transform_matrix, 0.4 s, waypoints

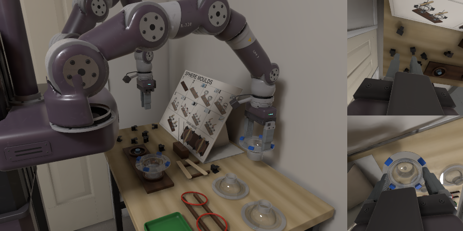R 586 -139 119, 1 0 -100, -7 -100 0, 83. L 348 322 133, -1 0 -100, 5 -100 0, 28. Base. Camera 47 -703 483, 37 86 -35, 92 -39 -1
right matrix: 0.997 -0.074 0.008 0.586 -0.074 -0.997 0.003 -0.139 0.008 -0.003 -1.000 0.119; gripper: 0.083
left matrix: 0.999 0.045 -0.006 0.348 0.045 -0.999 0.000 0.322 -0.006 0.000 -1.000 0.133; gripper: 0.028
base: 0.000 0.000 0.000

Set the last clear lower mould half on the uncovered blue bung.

right matrix: 0.997 -0.073 0.004 0.586 -0.073 -0.997 0.000 -0.137 0.004 -0.001 -1.000 0.135; gripper: 0.073
left matrix: 0.999 0.045 -0.005 0.348 0.045 -0.999 0.000 0.323 -0.005 0.000 -1.000 0.133
